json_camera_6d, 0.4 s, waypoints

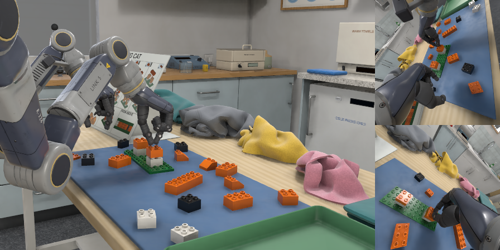R -81 36 1034, -2 98 21, 89 -7 44, 0, tips 15 39 123, 17 51 124, 6 44 72, -10 41 64, -21 39 58. L -244 -4 1150, -2 98 22, -94 -9 32, 27, tips 15 -18 124, 15 -76 125, 6 -44 75, -10 -40 66, -22 -40 60. Base. Camera 338, 2 -98 -22
{"right": {"position": [-0.081, 0.036, 1.034], "rotation": [-0.448, -0.203, 0.871, 0.893, -0.075, 0.443], "gripper": 0.000, "thumb": [0.015, 0.039, 0.123], "index": [0.017, 0.051, 0.124], "middle": [0.006, 0.044, 0.072], "ring": [-0.010, 0.041, 0.064], "little": [-0.021, 0.039, 0.058]}, "left": {"position": [-0.244, -0.004, 1.150], "rotation": [-0.336, 0.196, -0.921, -0.941, -0.092, 0.324], "gripper": 0.027, "thumb": [0.015, -0.018, 0.124], "index": [0.015, -0.076, 0.125], "middle": [0.006, -0.044, 0.075], "ring": [-0.010, -0.040, 0.066], "little": [-0.022, -0.040, 0.060]}, "base": [0.000, 0.000, 0.000]}

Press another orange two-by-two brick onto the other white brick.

{"right": {"position": [-0.081, 0.043, 1.036], "rotation": [-0.449, -0.203, 0.870, 0.893, -0.075, 0.443], "gripper": 0.000, "thumb": [0.015, 0.037, 0.124], "index": [0.016, 0.056, 0.126], "middle": [0.006, 0.044, 0.074], "ring": [-0.010, 0.040, 0.066], "little": [-0.021, 0.039, 0.060]}, "left": {"position": [-0.244, -0.004, 1.150], "rotation": [-0.336, 0.197, -0.921, -0.941, -0.092, 0.324], "gripper": 0.027, "thumb": [0.015, -0.017, 0.124], "index": [0.015, -0.076, 0.125], "middle": [0.006, -0.044, 0.075], "ring": [-0.010, -0.040, 0.066], "little": [-0.021, -0.039, 0.060]}, "base": [0.000, 0.000, 0.000]}
